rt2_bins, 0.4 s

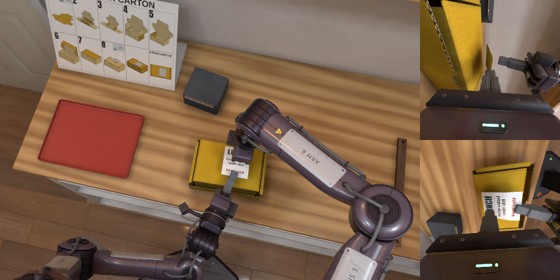R 531 -63 1031, 3 11 -99, -100 -3 -3, 0. L 459 -65 1007, 96 -20 -17, 17 -4 99, 0. Base. Camera 217 -53 2023, 31 7 -95, 22 -98 0

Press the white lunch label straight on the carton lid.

0 131 129 105 126 128 131 254 126 128 106 129 134 128 254 128 128 128
